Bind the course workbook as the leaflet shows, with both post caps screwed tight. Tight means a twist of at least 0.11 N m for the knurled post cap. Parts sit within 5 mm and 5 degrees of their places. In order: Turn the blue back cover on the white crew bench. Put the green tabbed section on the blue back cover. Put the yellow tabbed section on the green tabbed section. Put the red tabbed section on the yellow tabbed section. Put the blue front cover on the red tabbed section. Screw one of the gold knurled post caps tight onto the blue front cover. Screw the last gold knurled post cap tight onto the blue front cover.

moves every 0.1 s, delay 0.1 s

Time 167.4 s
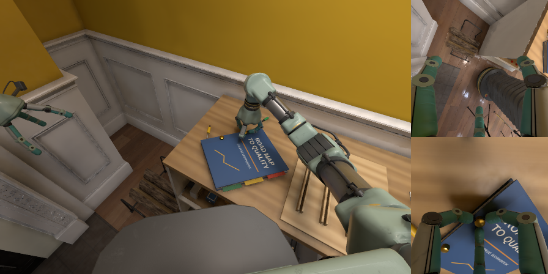C549 R545640378501600500561499421025t500479632i518510632m482510632e579596319 L370605352539591517581458541142t500582647i571459647m429459647e368555274 E491549

R501499498500445500500
R501499499500469500500
hold
hold
hold
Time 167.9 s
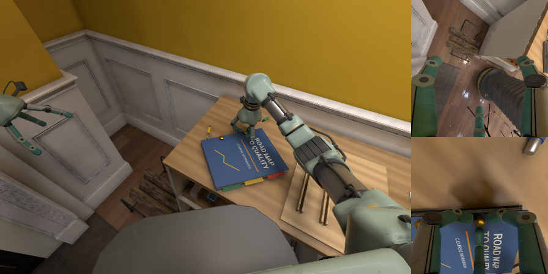C549 R544640378501600500595499468025t500479632i518510632m482510632e578598318 L370605352539591517581458541142t500582647i571459647m429459647e368555274 E491549

R501498498
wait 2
R501499499500502500500t500505500i496498500m504498500
R501499499500504500500
R501499499500510501500m504498500
R501499499500518501500t500499500i500500501m500499500
R501499499500536500500t500501499i497498498m503498498
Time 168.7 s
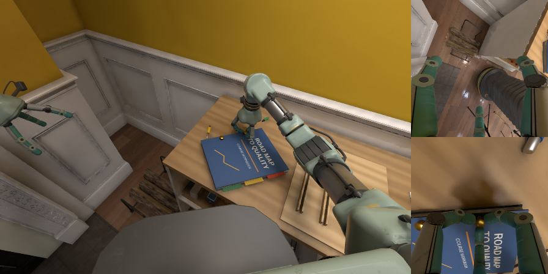C549 R544640378501600500594499465017t500484632i515508632m486509632e578598318 L370605352539591517581458541142t500582647i571459647m429459647e368555274 E491549

R501499499500555500500t500504498i494497496m506496496e500496502
R501498499501569500500t500506497i491495494m509495494
R501498499501575500500t500506497
R501497499501577500500i491495494m509495494
R501498499500577500500t500505497i491496494m508495494e501494503
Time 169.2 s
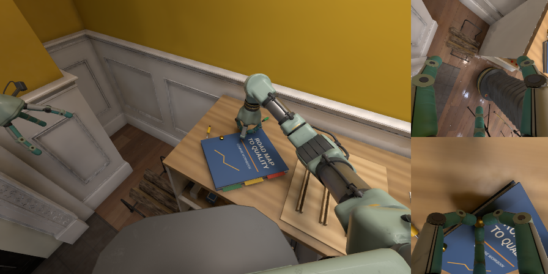C549 R545640378500600500538500408013t500485631i513507631m488507631e580596319 L370605352539591517581458541142t500582647i571459647m429459647e368555274 E491549

R501498499500578500500
R501498499500578500500
R501498499500578500500
R501497498500578500500
R501497498501578500500e502494503
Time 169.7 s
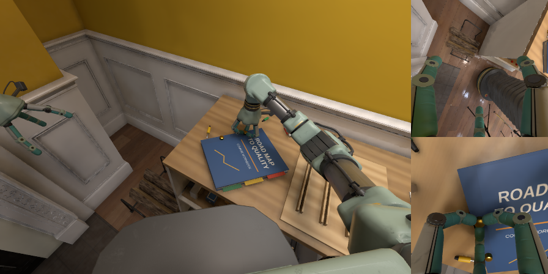C549 R545640378500600500437500422013t500486631i513507631m488507631e582593319 L370605352539591517581458541142t500582647i571459647m429459647e368555273 E491549

R501497499501578500500
R501498499501578500500
R501498499500578501500
R501498499500578501500
R501498499500578501500e500494503
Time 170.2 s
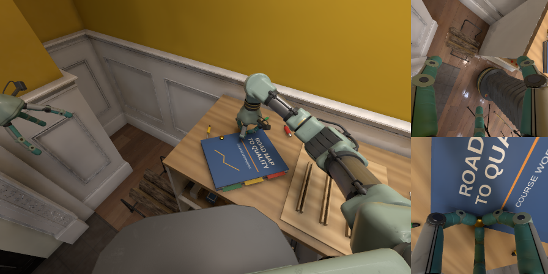C549 R545640378501600500400500507013t500485631i513507631m488507631e584591320 L370605352539591517581458541142t500582647i571459647m429459647e367555273 E491549

R501498499500578500500
R501498499500577500500
R501498499500578500500
R501498499501578500500
R501498499501578500500e500494502
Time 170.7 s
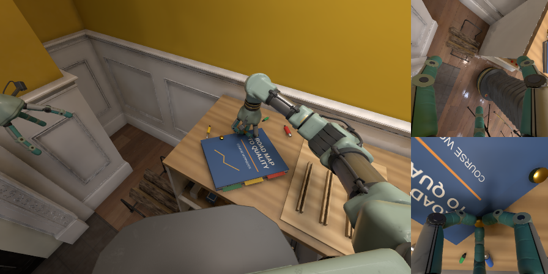C549 R544640378500600500459500591013t500485631i513507631m488507631e585588321 L370605352539591517581458541142t500582647i571459647m429459647e367555273 E491549

R501498499500578500500
R501498499500578500500
R501498499500578500500
R501498499501578500500t500506496i491497495m508495495
R501498499501574500500
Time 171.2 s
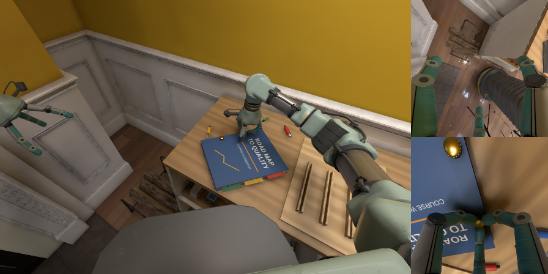C549 R544641378501600500560500580013t500485631i513506631m488507631e587585322 L370605352539591517581458541142t500582647i571459647m429459647e368555274 E491549

R501498499501554500500
R501498499500531500500
hold
hold
hold
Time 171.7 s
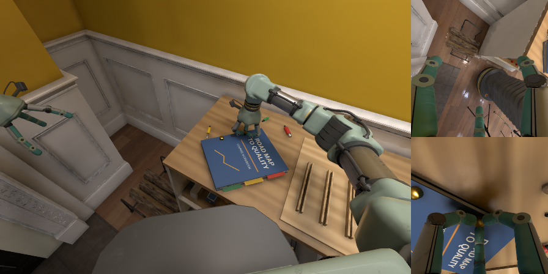C549 R545641378501600500597499523013t500485631i513507631m487507631e588582322 L370605352539591517581458541142t500582647i571459647m429459647e368555274 E491549

hold
R501498499500498500500t500503498i495499497m504497497
R501498499500492500500t500501500i499500500m501500500
R501498499500472501500t500498500i501501500m499501500e495507500
R501498499500450501500t500497500i502501500m498501500
R501499498500432500500t500496499i503502499m497502499
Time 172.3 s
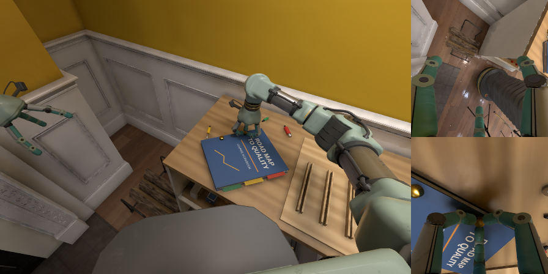C549 R545640378501600500595499531015t500484632i513508632m486508632e588583322 L370605352539591517581458541142t500582647i571459647m429459647e368555274 E491549

R501499498500424500500i503501500
R501499499500422500500t500498500i503501500
R501499499500421500500t500499501i502501501m498501501
R500499499500421500500t500499501e491511499
R500499499500420500500t500499501i501501501
